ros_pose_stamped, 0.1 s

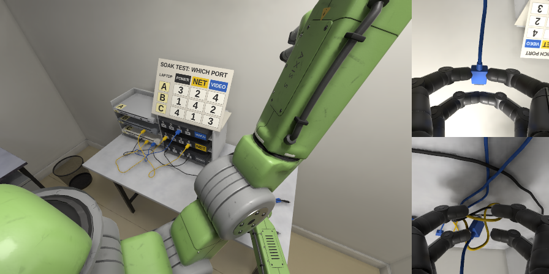R 565 36 850, 48 14 -86, -27 96 0, 26, tips 18 -21 131, 18 21 130, -18 21 131, -18 -21 130. L 558 -1 1527, 78 6 -62, -8 100 0, 15, tips 18 14 130, 18 -17 130, -18 -5 132, -18 5 131. Base. Head 25 41. Camera 110 35 1653, 68 32 -66, 42 -91 0
right_pose: {position: {x: 0.5650, y: 0.0358, z: 0.8502}, orientation: {x: -0.133, y: 0.956, z: 0.036, w: 0.258}}
right_gripper: {position: 0.0260}
right_thumb: {thumb_x: 0.0184, thumb_y: -0.0211, thumb_z: 0.1306}
right_index: {index_x: 0.0184, index_y: 0.0209, index_z: 0.1304}
right_middle: {middle_x: -0.0184, middle_y: 0.0208, middle_z: 0.1307}
right_ring: {ring_x: -0.0184, ring_y: -0.0210, ring_z: 0.1304}
left_pose: {position: {x: 0.5580, y: -0.0007, z: 1.5275}, orientation: {x: -0.037, y: 0.898, z: 0.015, w: 0.437}}
left_gripper: {position: 0.0149}
left_thumb: {thumb_x: 0.0181, thumb_y: 0.0137, thumb_z: 0.1299}
left_index: {index_x: 0.0184, index_y: -0.0172, index_z: 0.1304}
left_middle: {middle_x: -0.0184, middle_y: -0.0055, middle_z: 0.1317}
left_ring: {ring_x: -0.0184, ring_y: 0.0050, ring_z: 0.1312}
base: {forward: 0.0000, left: 0.0000, turn_left: 0.000}
head: {pan: 0.434, tilt: 0.721}

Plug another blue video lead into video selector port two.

right_gripper: {position: 0.0258}
right_thumb: {thumb_x: 0.0184, thumb_y: -0.0206, thumb_z: 0.1309}
right_index: {index_x: 0.0184, index_y: 0.0215, index_z: 0.1305}
right_middle: {middle_x: -0.0184, middle_y: 0.0210, middle_z: 0.1309}
right_ring: {ring_x: -0.0184, ring_y: -0.0213, ring_z: 0.1305}
left_pose: {position: {x: 0.5545, y: 0.0033, z: 1.5283}, orientation: {x: -0.053, y: 0.898, z: 0.023, w: 0.436}}
left_gripper: {position: 0.0000}
left_thumb: {thumb_x: 0.0182, thumb_y: 0.0083, thumb_z: 0.1268}
left_index: {index_x: 0.0234, index_y: -0.0082, index_z: 0.1264}
left_middle: {middle_x: -0.0184, middle_y: 0.0060, middle_z: 0.1243}
left_ring: {ring_x: -0.0184, ring_y: -0.0061, ring_z: 0.1249}
base: {forward: 0.0000, left: 0.0001, turn_left: 0.000}
head: {pan: 0.433, tilt: 0.722}
